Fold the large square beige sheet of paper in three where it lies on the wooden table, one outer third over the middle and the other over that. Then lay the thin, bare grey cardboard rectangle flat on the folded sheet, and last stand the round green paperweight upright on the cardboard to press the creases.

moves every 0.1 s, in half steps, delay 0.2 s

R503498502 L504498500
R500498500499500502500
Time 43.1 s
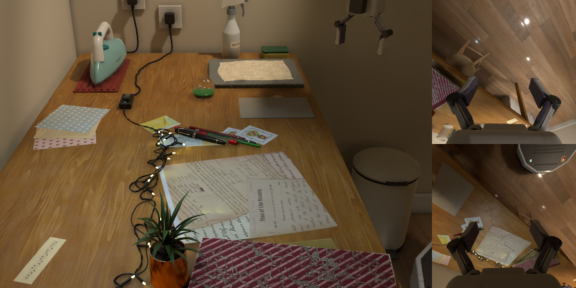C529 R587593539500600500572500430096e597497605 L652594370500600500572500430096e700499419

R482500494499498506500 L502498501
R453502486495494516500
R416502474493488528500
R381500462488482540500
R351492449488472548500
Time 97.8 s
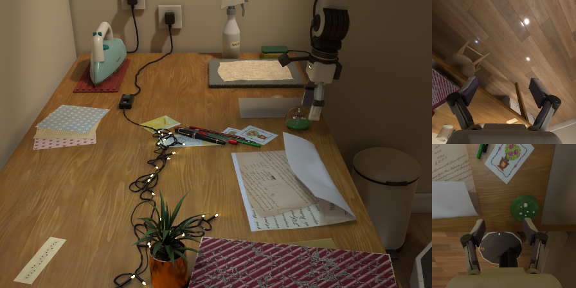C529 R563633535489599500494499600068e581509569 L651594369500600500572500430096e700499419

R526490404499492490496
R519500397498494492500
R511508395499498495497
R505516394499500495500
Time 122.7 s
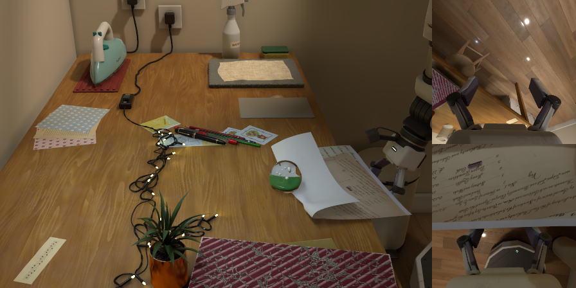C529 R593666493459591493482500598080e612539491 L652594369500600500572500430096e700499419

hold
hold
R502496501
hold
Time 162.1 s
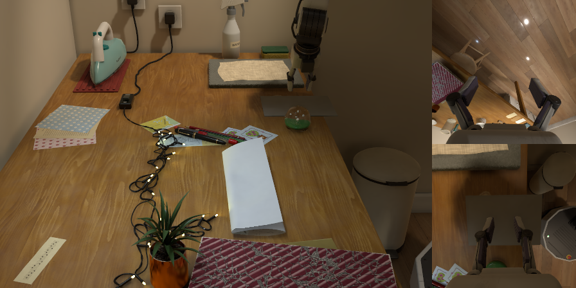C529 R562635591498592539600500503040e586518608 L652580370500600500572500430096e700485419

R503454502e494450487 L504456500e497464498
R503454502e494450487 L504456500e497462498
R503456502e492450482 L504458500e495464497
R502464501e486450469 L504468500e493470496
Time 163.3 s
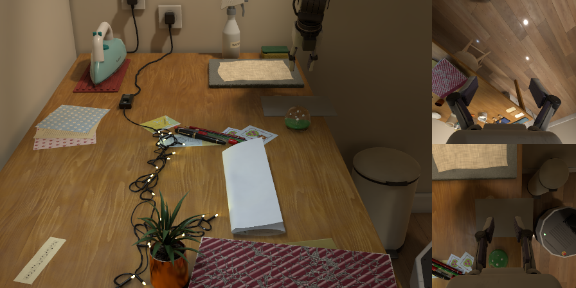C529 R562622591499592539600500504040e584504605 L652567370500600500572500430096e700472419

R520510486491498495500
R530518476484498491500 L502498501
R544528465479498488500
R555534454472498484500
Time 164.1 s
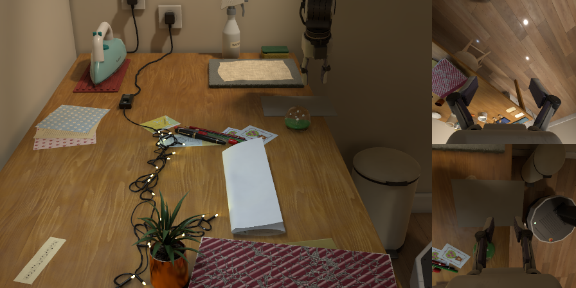C529 R574631580509598519599489507040e582506599 L651567370500600500572500430096e700472419

R584534420452510488500
R579530421451514492500
R569528427452518499500
R558524437455524509500
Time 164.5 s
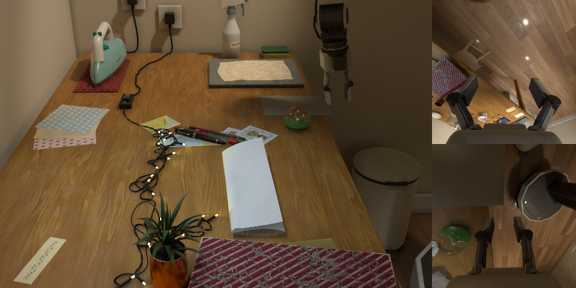C529 R588638565519598491598482507040e579510591 L652567370500600500572500430096e700472419

R547522451460528516500
R532520470469530526500
R517520491477530531500
R504518514487530539500
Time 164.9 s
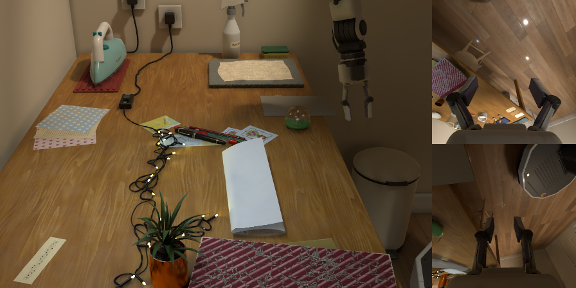C529 R598644554509593463599488496040e577519584 L652567370500600500572500430096e700472419

R496516535497528545500
R491510555508524549500
R492504572518520552500
R494494585524516554500
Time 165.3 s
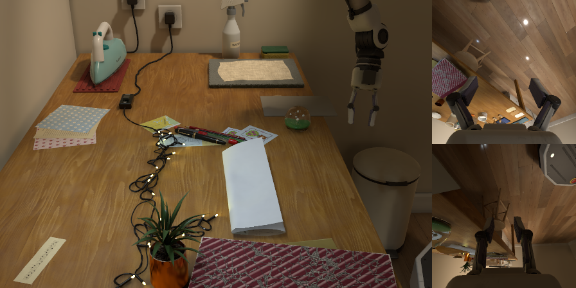C529 R598648557480588458597512478040e577530578 L652567370500600500572500430096e700472419

R497484589530510552500
R500476591535506551500
R501468584537502547500
R506462576537500543500
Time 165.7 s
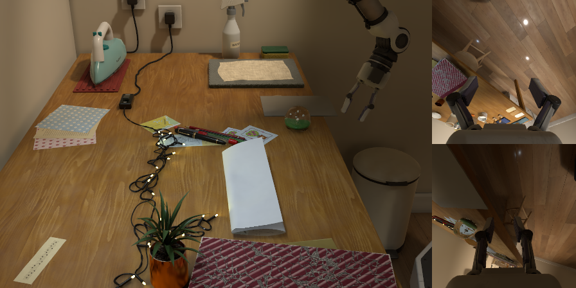C529 R597647572449582474586545475040e579541574 L652567370500600500572500430096e700472419

R508460565534498536500
R510462554532496533500
R509464545528496528500
R509470533522496522500
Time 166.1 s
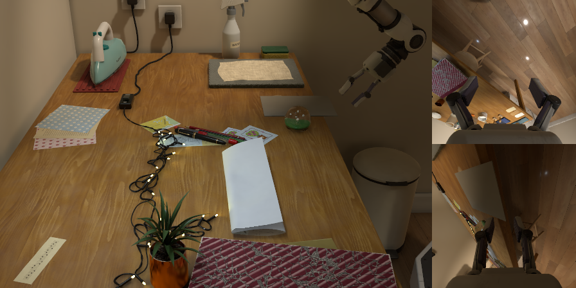C529 R598640586430571491571569489040e582550572 L652567370500600500572500430096e700472419

R507478520515498514500
R505486512508498510500
R502494504504500505500
hold
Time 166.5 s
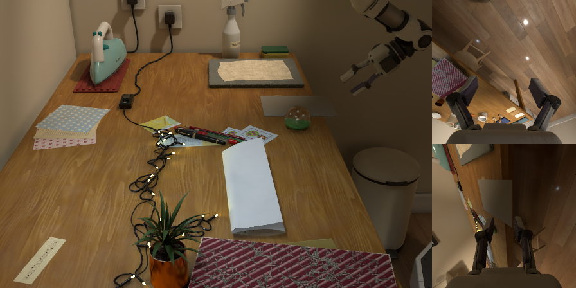C529 R599635591422562498562578501040e584554571 L652567370500600500572500430096e700472419

hold
hold
hold
hold
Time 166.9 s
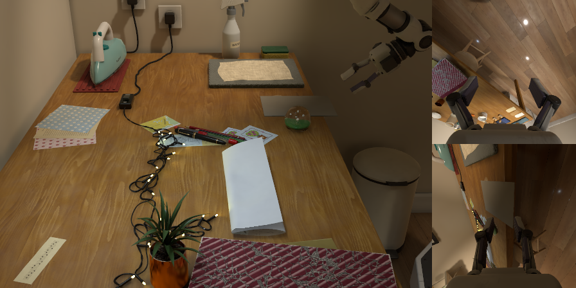C529 R599635591421562498562579501040e584555570 L652567370500600500572500430096e700472419

hold
R501500498
hold
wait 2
R497516498500500507507
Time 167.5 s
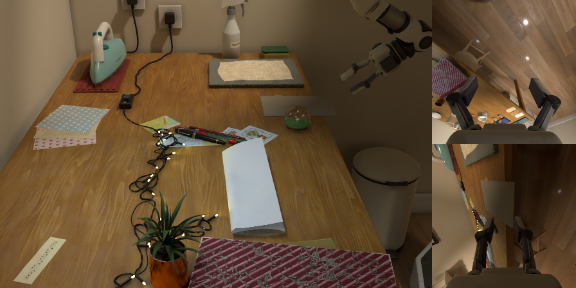C529 R599635591421562498562579501040e584555569 L652567370500600500572500430096e700472419

R490538497499500513514
R484554495499500518500
R481554496500500519500
R480552498500500519500
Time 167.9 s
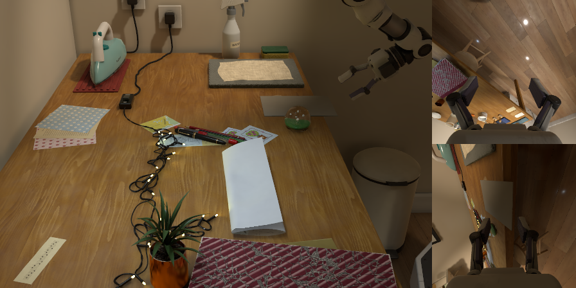C529 R597641591417556498556583501054e588563562 L652567370500600500572500430096e700472419

R478546498500502516493
R473532498499502513500
R469514498499502509493
R466504499500500507500
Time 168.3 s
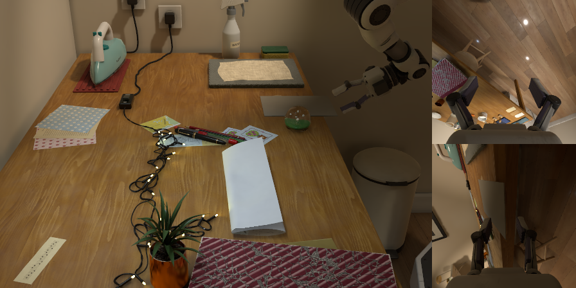C529 R592650590412547498547588501047e595573555 L652567370500600500572500430096e700472419

R468502500
R478500501501500503500
hold
hold
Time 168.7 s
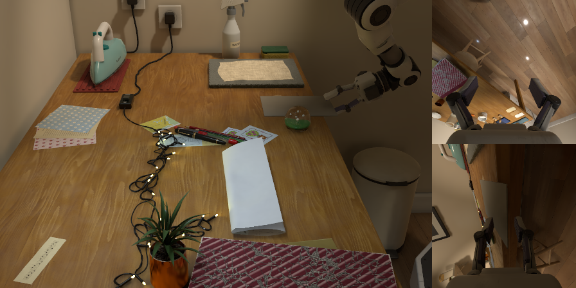C529 R586651590410544498544590501043e594571556 L652567370500600500572500430096e700472419

R503498499500500500478
R503498499
hold
R504498500
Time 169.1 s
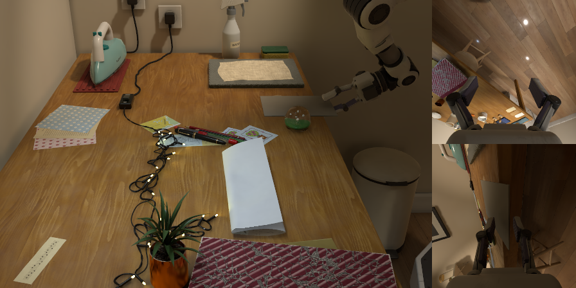C529 R586651590410544498544590501021e594571556 L652567370500600500572500430096e700472419

R504498500500500500480
R503498499
R500498500
hold
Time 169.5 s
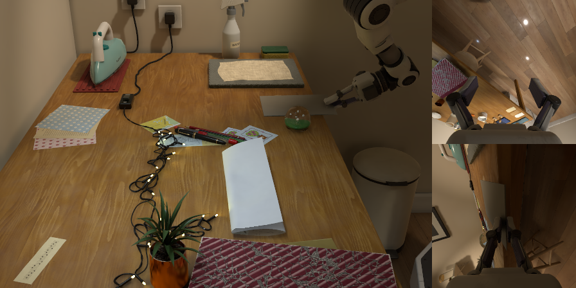C529 R586651590410544498544590501008e594571556 L652567370500600500572500430096e700472419

hold
R502498501
hold
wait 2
R500482500
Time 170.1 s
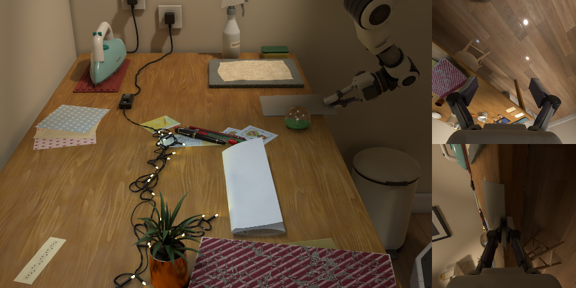C529 R586651590410543498543590501007e594571556 L652567370500600500572500430096e700472419

R498462499
R494438499
R488424500
R481412500
R474404501
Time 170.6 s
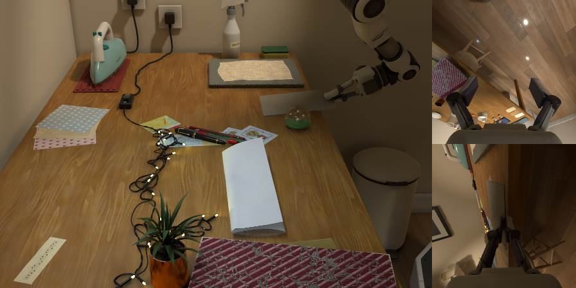C529 R585643590410544498544590501005e588562561 L652567370500600500572500430096e700472419

R465394500500500504500
R463394499499500509500
R475422499
hold
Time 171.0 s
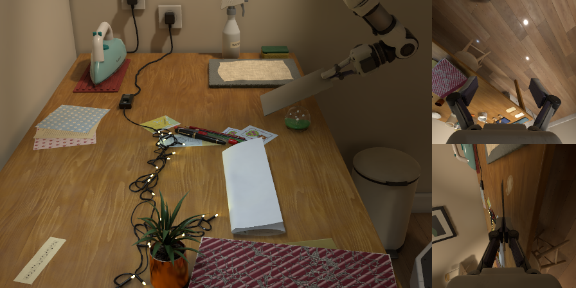C529 R579626590410544499544590501001e580539581 L651567370500600500572500430096e700472419

hold
hold
hold
R485490477499494502500
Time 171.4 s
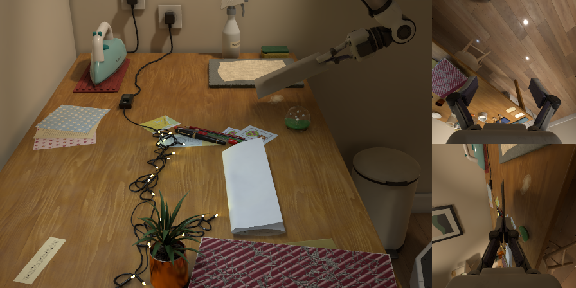C529 R577619590409541498541591501001e580534588 L652567370500600500572500430096e700472419

R470482457499488502500
R458476438498484503500
R456476432500480504500
R456480425500474504500
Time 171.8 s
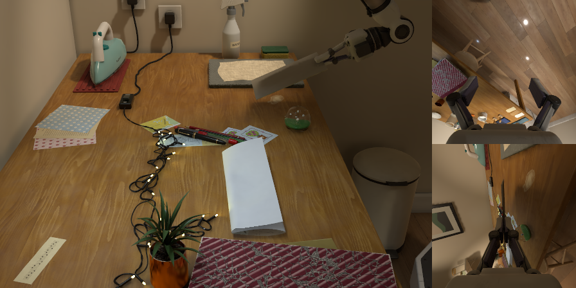C529 R573617585409540494540591503001e579529591 L652567370500600500572500430096e700472419

R454484420501466503500
R454488413499462502500
R454488413498460503500
R455490411498460503500
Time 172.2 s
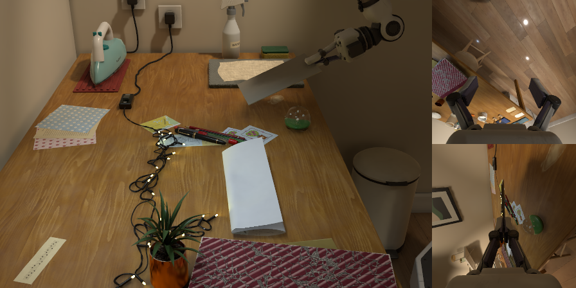C529 R564614571410539479537592509001e579522593 L652567370500600500572500430096e700472419

R455490411498460503500
R452488412499460502500
R454488413499460502500
R455484418499458502500
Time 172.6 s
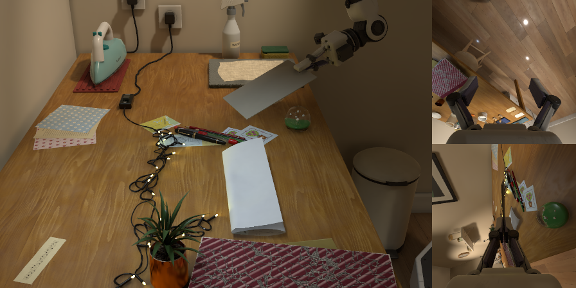C529 R555613555417537457532593517001e578518591 L652567370500600500572500430096e700472419

R459482425499458502500
R460480430500458500500
R461480433500456500500
R459480432500456500500
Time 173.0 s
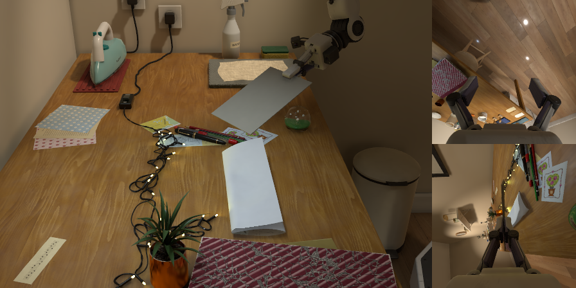C529 R545611540431536437526593524001e578514589 L652567370500600500572500430096e700472419

R459480432500456500500
R458480429502458501500
R458480429502458501500
R460474430500458500500
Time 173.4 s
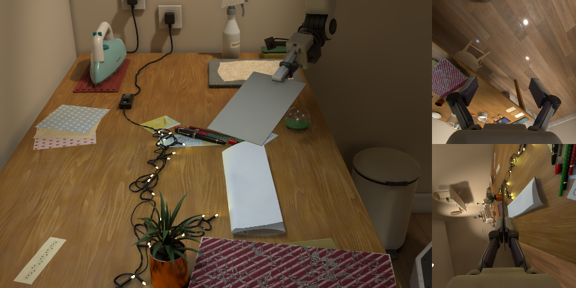C529 R537608527452536420519593530001e576511581 L652567370500600500572500430096e700472419

R461470433500456500500
R461466435500456500500
R461466435499456502500
R461466435499458502500
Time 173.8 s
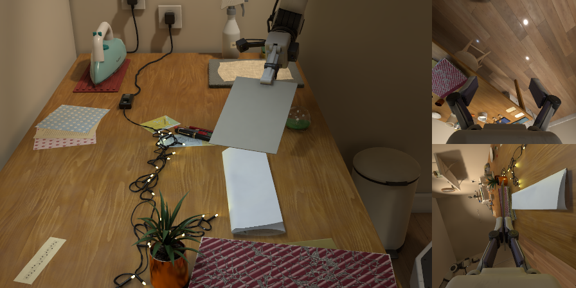C529 R529603514477536410509593535001e575513569 L652567370500600500572500430096e700472419

R465468438499460502500
R479478457500474500500
hold
hold
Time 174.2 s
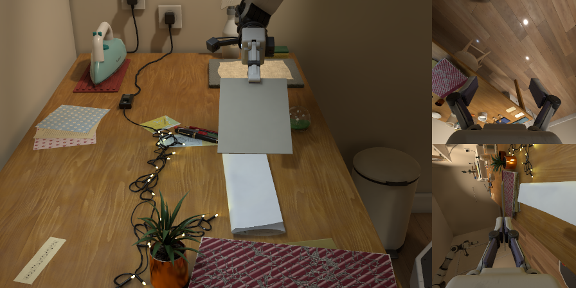C529 R521598502503536407499593536001e576523557 L651567370500600500572500430096e700472419

hold
hold
hold
L503502499
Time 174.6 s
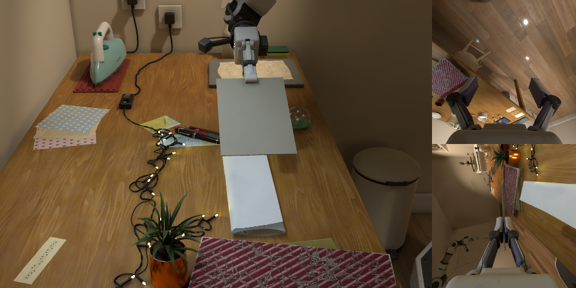C529 R521597501505536407499593536001e576523557 L652567370500600500572500430096e700472419

R503506499e501520494 L503508499e495518497
R504520500e501534494 L504522500e495532497
R504538500e501552494 L503538502e495548497
R504550500e502566492 L503554502e493562496
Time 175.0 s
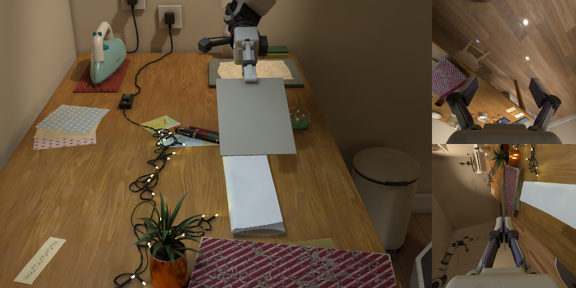C529 R520598501504536407499593536001e576525557 L652568370500600500572500430096e700473419

R504552500e504568493 L502556501e493562496
R504544500e503558495 L504548500e496556495
R504540500e502554497 L504542500e497552498
R504540500e502554497 L506542501e497556498
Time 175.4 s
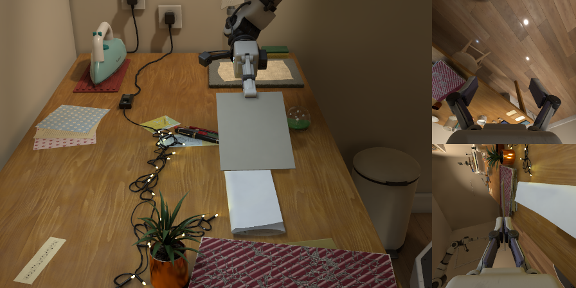C529 R520608501505536407499593536001e576535556 L651578370500600500572500430096e699482418

R504542500e502558497 L504544500e497558498
R504544500e502558497 L503546499e497560498
R504538500e501550498 L503540499e497554498
R503524502e500536500 L503526502e498542499
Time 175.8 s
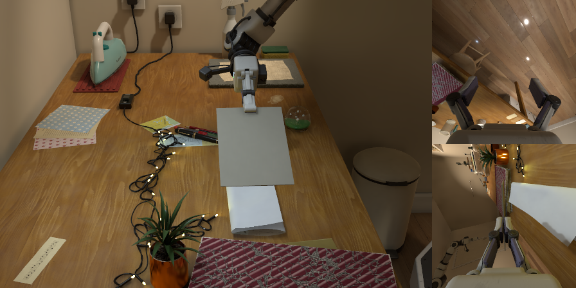C529 R521616501504536407499593536001e576544556 L652586370500600500572500430096e699491418

L503508502
R503496502
hold
hold
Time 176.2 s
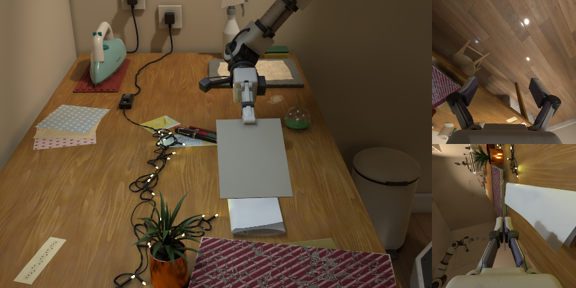C529 R520621501504536407499593536001e576547557 L652590370500600500572500430096e700495419

hold
R505518499506500501500
R508538498511500502500
R509548496
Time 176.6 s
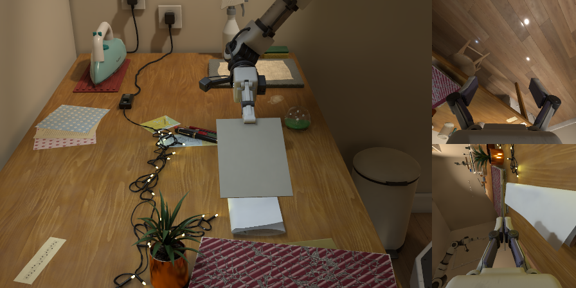C529 R520621501504536407499593536001e576547557 L652590370500600500572500430096e700495419

R506544497
R505542503
R502542513502500501510
R502544520506500501504
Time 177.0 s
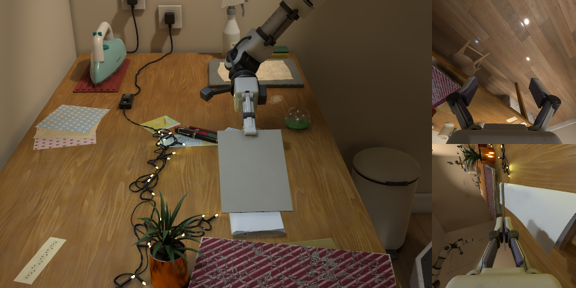C529 R521631500505540409498592540001e577555554 L652590370500600500572500430096e700495419

R503544518513500501511
R504542514515502502500
R504540509516502500504
R503538506515502502500
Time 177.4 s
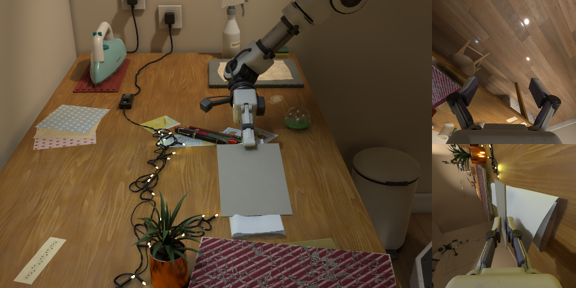C529 R521639503505545411498589545014e579563554 L651590370500600500572500430096e700495419

R503536506515500502500
R502524504511500502500
R505510503
hold
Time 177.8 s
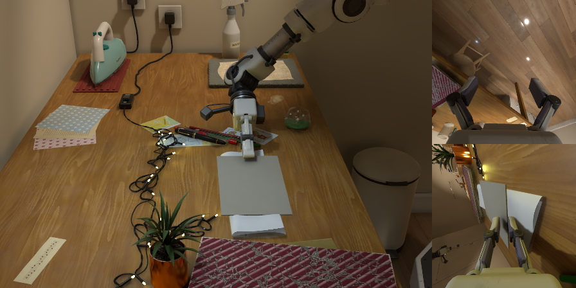C529 R521647504504554416498584554016e581569554 L652590370500600500572500430096e700495419

hold
hold
hold
R504496500513500501505
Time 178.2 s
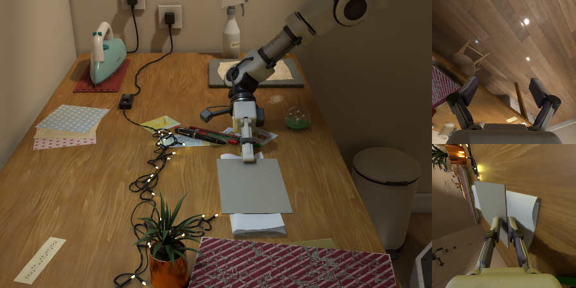C529 R521647504504554416498584554016e581569554 L652590370500600500572500430096e700495419

R503496502527500502510
R504494500536500502500
R505496503536500502505
R505492503536500502500
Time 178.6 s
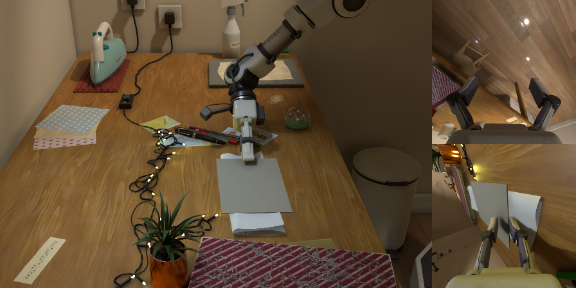C529 R521647505504566425497575566027e579560552 L652590370500600500572500430096e700495419

R504492505534500501504
R504490505533498503500
R502490508531498502500
R502488524522500502500
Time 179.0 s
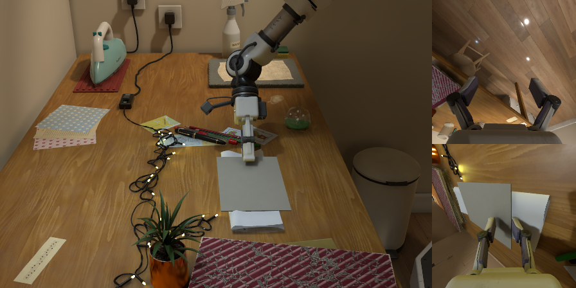C529 R521646505503579439497561579034e577550548 L652590370500600500572500430096e700495419

R501480542512500500510
R500450551506500501500
R501422545506500501500
R503430527506500501500
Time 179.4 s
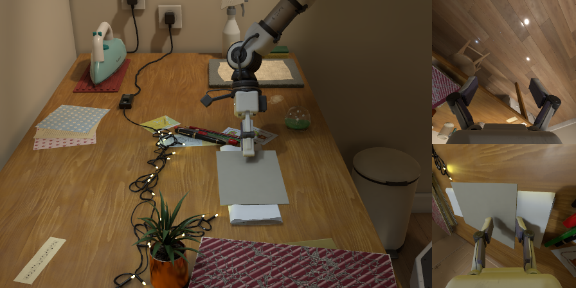C529 R520641513502585448496552585045e576542551 L651590370500600500572500430096e700495419

hold
R504490500
hold
hold
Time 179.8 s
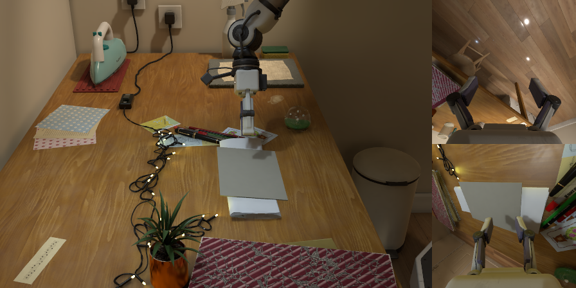C529 R521634515502586450496550586045e576533556 L652590370500600500572500430096e700495419

hold
hold
L504498500
hold
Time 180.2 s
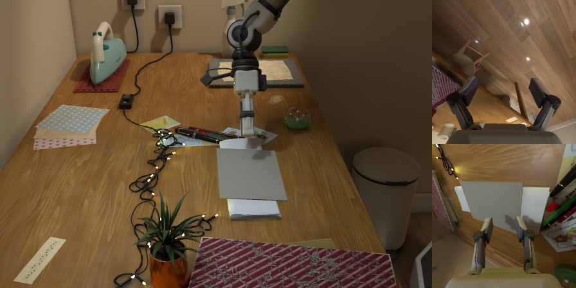C529 R521634515502586450496550586045e576532556 L652590370500600500572500430096e700495419

R502504504
R500520512
R499538521
R497546524
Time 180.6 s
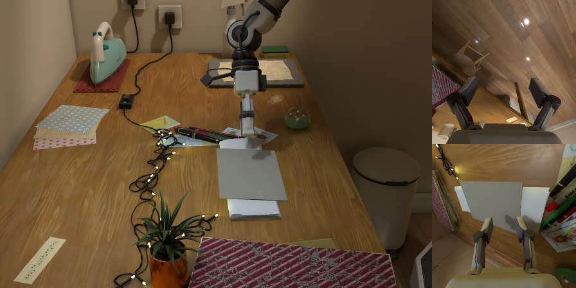C529 R520636516502587450496550586045e576534556 L652590370500600500572500430096e700495419

R499544521
R502534513
R504526505
R503520502
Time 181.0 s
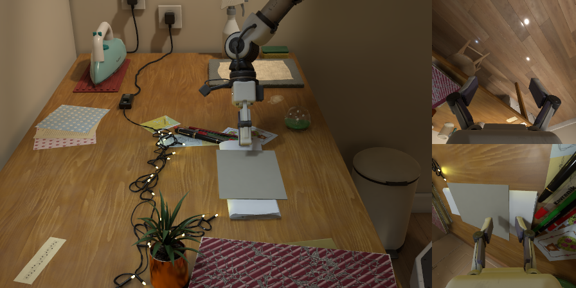C529 R520645519503586450496550586045e576543555 L652590370500600500572500430096e700495419

R504516498
R503512490
R503508479
R505504468
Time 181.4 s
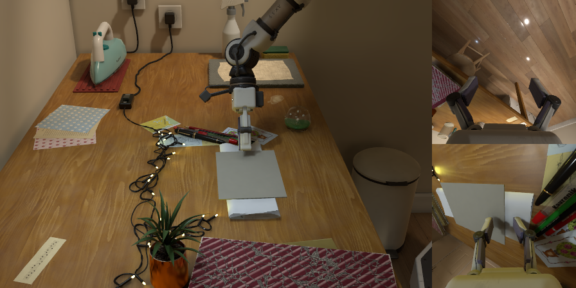C529 R520647519502587450496550586044e576546554 L652590370500600500572500430096e700495419

R505500459
R505498456
R505498456500502500500
R507498457
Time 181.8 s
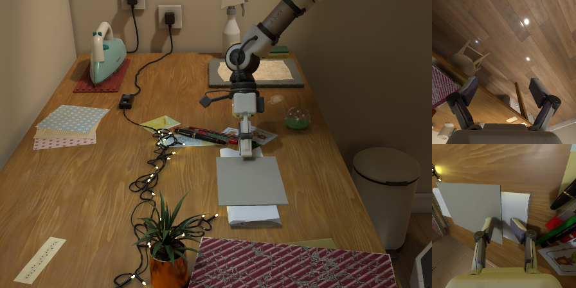C529 R520648511502587450496550586043e577548549 L652590370500600500572500430096e700495419

R506498462
R504498477
hold
hold
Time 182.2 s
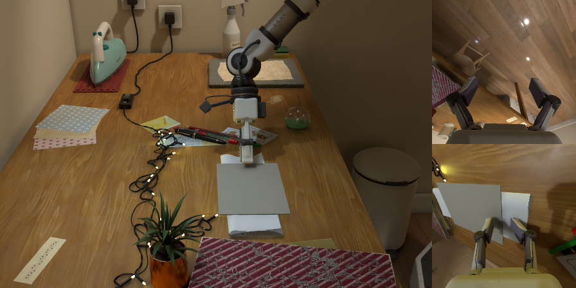C529 R520648505502587450496550587043e578549545 L652590370500600500572500430096e700495419

R503482502
R504464500500500500516
R505446496502500501500
R505436491503500502532
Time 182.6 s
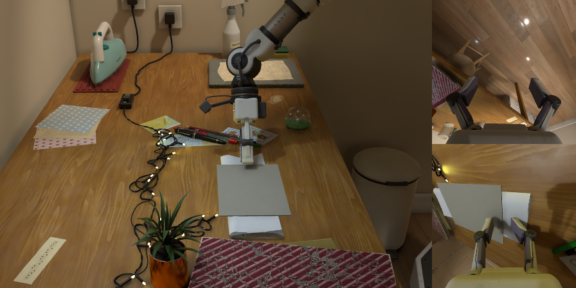C529 R520644505502587450497550587050e577546546 L651590370500600500572500430096e700495419

R504432486504500500500
R507434488507500500517
R517440498512500500500
R531448511516498500500
